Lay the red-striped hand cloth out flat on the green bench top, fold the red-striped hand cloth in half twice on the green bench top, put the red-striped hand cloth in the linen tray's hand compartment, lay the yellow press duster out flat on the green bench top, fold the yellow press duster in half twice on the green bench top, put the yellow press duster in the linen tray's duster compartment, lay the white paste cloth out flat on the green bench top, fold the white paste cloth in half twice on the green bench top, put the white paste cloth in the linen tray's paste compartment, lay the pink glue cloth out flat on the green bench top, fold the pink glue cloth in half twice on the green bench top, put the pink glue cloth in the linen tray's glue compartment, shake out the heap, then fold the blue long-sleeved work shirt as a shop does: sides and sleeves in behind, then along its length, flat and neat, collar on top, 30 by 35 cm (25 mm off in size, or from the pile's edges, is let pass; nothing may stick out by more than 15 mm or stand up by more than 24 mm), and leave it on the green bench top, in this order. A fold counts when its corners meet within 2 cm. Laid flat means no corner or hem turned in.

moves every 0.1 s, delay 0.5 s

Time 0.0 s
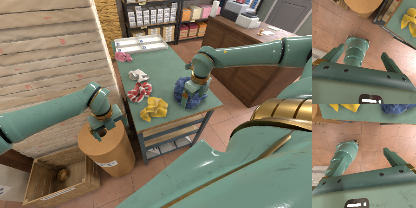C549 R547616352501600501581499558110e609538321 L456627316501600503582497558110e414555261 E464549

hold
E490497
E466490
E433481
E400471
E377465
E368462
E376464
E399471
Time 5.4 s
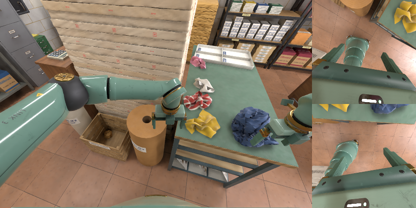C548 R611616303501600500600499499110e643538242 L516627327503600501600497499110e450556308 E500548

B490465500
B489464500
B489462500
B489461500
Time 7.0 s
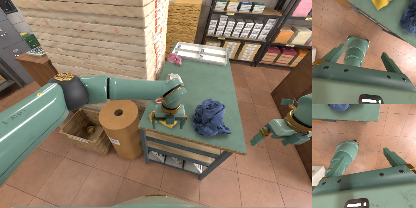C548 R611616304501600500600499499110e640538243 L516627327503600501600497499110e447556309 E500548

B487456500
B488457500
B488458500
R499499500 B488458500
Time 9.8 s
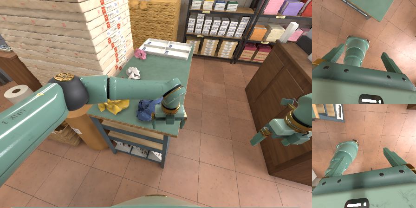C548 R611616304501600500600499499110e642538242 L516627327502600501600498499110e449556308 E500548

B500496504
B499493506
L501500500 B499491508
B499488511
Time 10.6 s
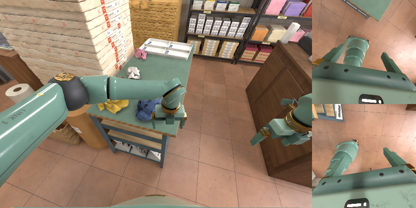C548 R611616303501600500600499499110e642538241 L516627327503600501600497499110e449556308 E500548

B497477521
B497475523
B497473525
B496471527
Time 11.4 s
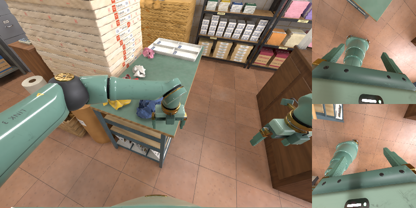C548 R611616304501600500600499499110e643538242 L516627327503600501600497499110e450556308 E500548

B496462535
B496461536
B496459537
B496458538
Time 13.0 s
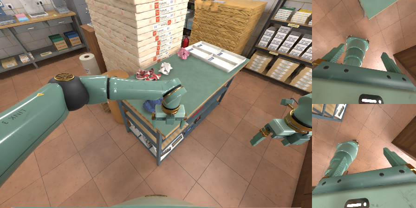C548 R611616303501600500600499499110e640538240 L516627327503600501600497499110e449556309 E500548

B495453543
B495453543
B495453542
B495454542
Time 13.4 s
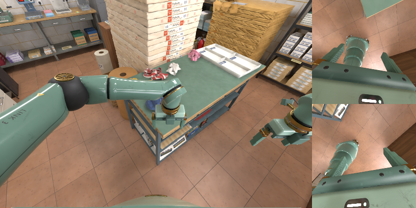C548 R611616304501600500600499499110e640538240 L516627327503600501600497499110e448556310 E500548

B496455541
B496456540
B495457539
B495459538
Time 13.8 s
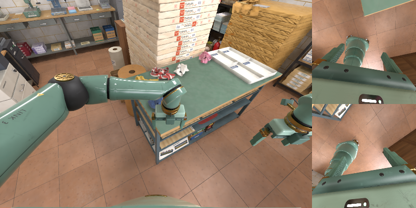C548 R611616304501600500600499499110e640538240 L516627327503600501600497499110e448556309 E500548

B496459537
B496460536
B496462535
B496464533
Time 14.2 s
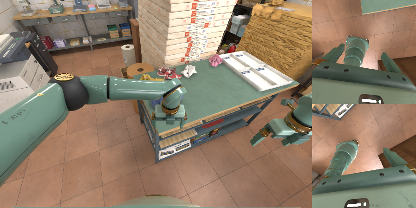C548 R611616304501600500600499499110e640538240 L516627327503600501600497499110e448556309 E500548

B496466531
B496467530
B496469529
B497471527
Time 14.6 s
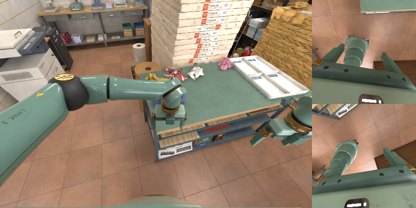C548 R611616304501600500600499499110e641538241 L516627327503600501600497499110e449556309 E500548

B497473524
B497475522
B497477521
B498479519
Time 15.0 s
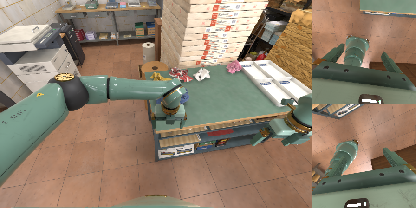C548 R611616304501600500600499499110e642538242 L516627327503600501600497499110e449556308 E500548

B498481517
B498484515
B498486513
B498488511
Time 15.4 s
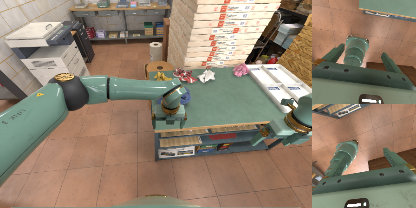C548 R611616304501600500600499499110e641538241 L516627327503600501600497499110e449556309 E500548

B499491509
B499493506
B499496504
B500498502
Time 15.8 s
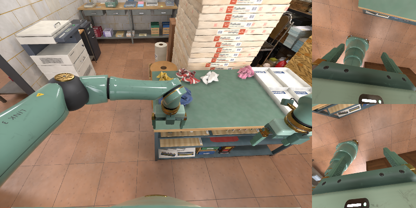C548 R611616304501600500600499499110e642538242 L516627327503600501600498499110e449556308 E500548

B500498500
B500495500
B501491500
B501486500
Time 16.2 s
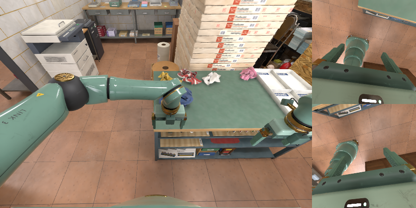C548 R611616303501600500600499499110e642538242 L516627327503600501600497499110e449556308 E500548

B501481500
B501477500
B502474499
B502470499
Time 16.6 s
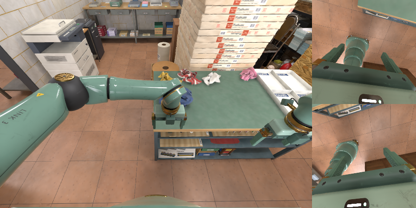C548 R611616304501600500600499499110e643538242 L516627327503600501600497499110e450556308 E500548

B502466500
B502463500
B502460500
B502457500
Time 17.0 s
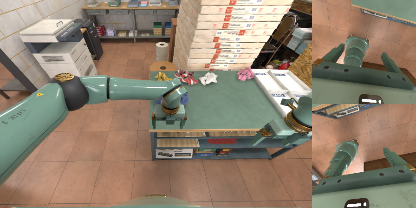C548 R611616304501600500600499499110e643538242 L516627327503600501600497499110e450556308 E500548

B503454500
B503452499
B503451499
B503450500
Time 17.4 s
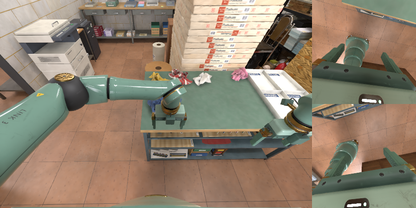C548 R611616304501600500600499499110e643538242 L516627327503600501600497499110e450556308 E500548

B503449500
B503448500
B503449500
B503449500
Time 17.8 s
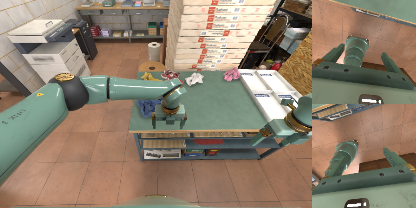C548 R611616303501600500600499499110e640538242 L516627327503600501600497499110e447556308 E500548

B503450499
B503451499
B503452500
B503454500
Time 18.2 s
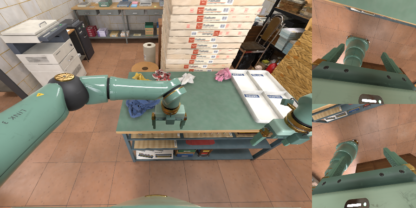C548 R611616304501600500600499499110e642538242 L516627327503600501600498499110e449556308 E500548

B502456500
B502459500
B502462500
B502465499
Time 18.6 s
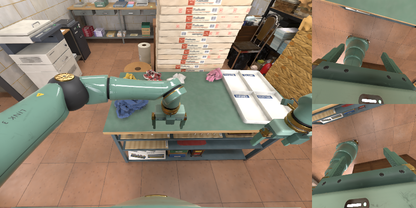C548 R611616304501600500600499499110e642538242 L516627327503600501600497499110e450556308 E500548

B502468499
B502472500
B502477500
B501481500
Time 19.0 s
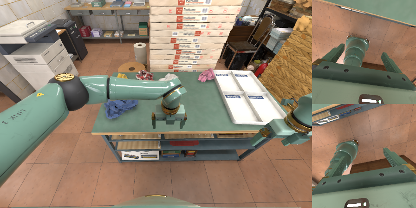C548 R611616304501600500600499499110e642538242 L516627327502600501600498499110e449556308 E500548

B501484500
B501489500
B500493500
hold
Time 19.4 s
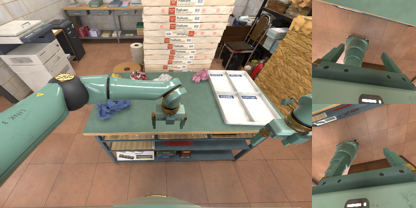C548 R610616304501600500600499499110e642538242 L516627327502600501600498499110e449556308 E500548

hold
hold
hold
hold
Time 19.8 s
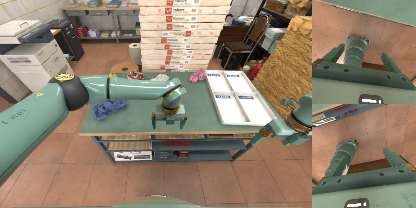C548 R610616304501600500600499499110e642538242 L516627327502600501600498499110e449556308 E500548

hold
hold
hold
hold
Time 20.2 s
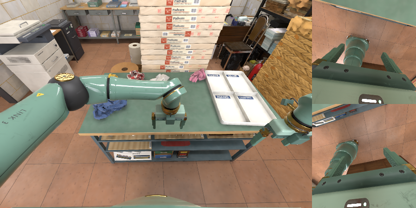C548 R611616304501600500600499499110e643538242 L516627327503600501600497499110e450556308 E500548

hold
Re500505498 Le499501501
hold
Re500505498 Le499503501
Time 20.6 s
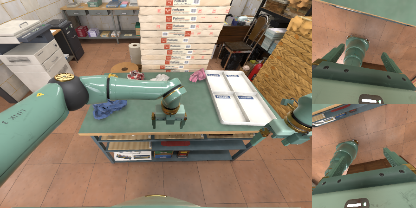C548 R611616304501600500600499499110e643538242 L516627327503600501600497499110e450556308 E500548

Re500502499 L500498500e499503502
hold
R500498500e500500500 Le499503502
Re499498500 Le499504502
Re499500500 Le498506503
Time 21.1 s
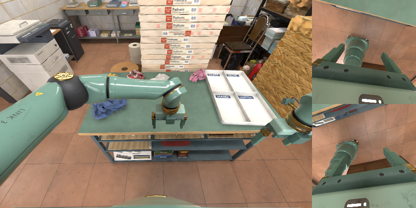C548 R611615303501600500600499499110e643538241 L516626327503600501600497499110e449555308 E500548

Re499499500 Le498504503
Re499498500 Le499504502
Re499498500 Le499504502
Re498498500 Le499505502
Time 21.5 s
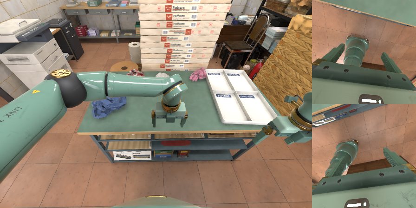C548 R611611303501600500600499499110e643535241 L516622327503600501600497499110e449553309 E500548

Re498498500 Le499506503
Re497496500 Le499504502
Re497496500 Le499504502
Re497495500 Le499504502
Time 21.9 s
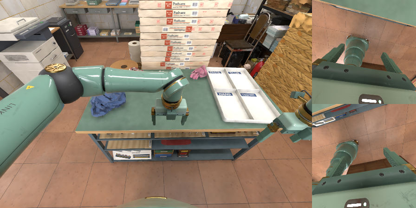C548 R611606302501600500600499499110e642530240 L516617326503600501600497499110e448550309 E500548

Re497495501 Le499504502
R500500500e497495501 Le499503501
Re497496501 Le499503501
hold
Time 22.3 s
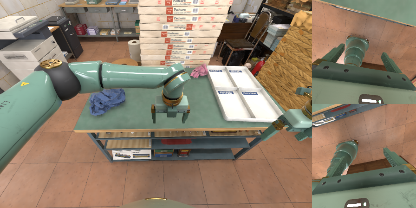C548 R611601301501600500600499499110e641523239 L516612325503600501600497499110e448547309 E500548

Re498497500 Le500502501
L500500500
hold
hold
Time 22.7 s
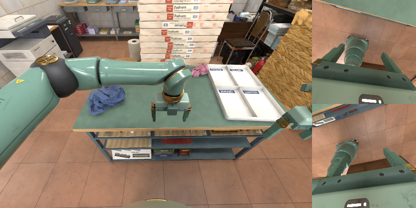C548 R611598301501600500600499499110e640519239 L516609325503600501600497499110e447545309 E500548

hold
hold
L500500499500499499500
L501500497498498498500
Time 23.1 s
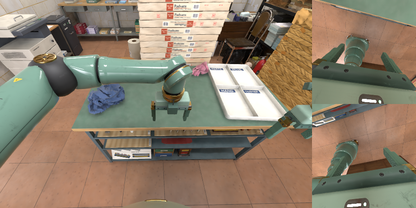C548 R611596301501600500600499499110e639516238 L516607324503600501600497499110e447544309 E500548

L503499496497496496500e496499500
L505498494495493494500e494498501
L507497492494490492500e491499501
L509496491492488490500e489501500
L511492490489486488500e487500499
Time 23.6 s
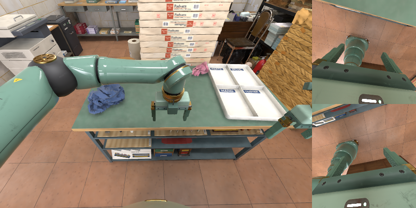C548 R611596301501600500600499499110e639516238 L516607324503600501600497500110e447544309 E500548

L513490488487483486500e485501499
L515486488485479485500e482501499
L517480489482476483500e481501499
L518474491478474482500e479501498
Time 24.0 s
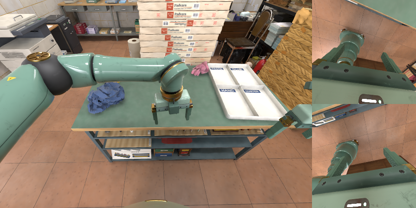C548 R611595300501600500600499499110e639515238 L519605321516599493598486515110e443543309 E500548

L518468494475471482500e478501497
L517462498471468481500e476502496
L516456504467466481500e474502495
L512450512463464480500e474502494
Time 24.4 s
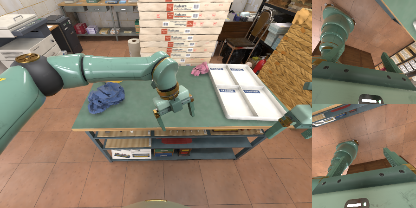C548 R611596301501600500600499499110e639515238 L525602316536591482587474542110e439544309 E500548

L507446521460463480500e473502492
L500445530456462479500e472502491
L491446539453462479500
L482450547450462478500e472503489
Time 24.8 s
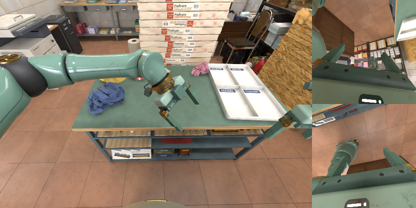C548 R611596301501600500600499499110e639515238 L533587314568569475552480583110e430544308 E500548

L473454553448463476500
L464462556448464475500
L456471556448464474500
L450480554449465474500
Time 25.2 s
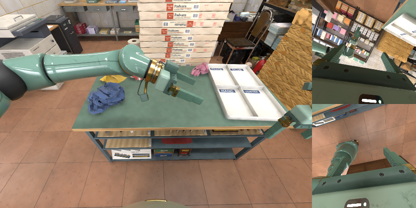C548 R611596301501600500600499499110e639516238 L536565323594533489501530596110e419544305 E500548

L447489548451467474500
L447497540454468475500
L447505531456468476500
L449511521458469477500
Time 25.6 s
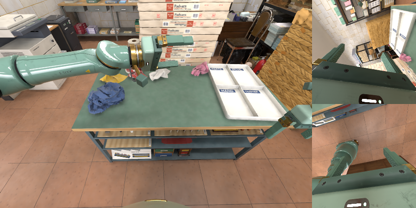C548 R611596301501600500600499499110e639516238 L524545347596506529483590541110e408544300 E500548

L451517510461471480500
L454521501463472482500
L457522493466472485500
L460523486468473488500
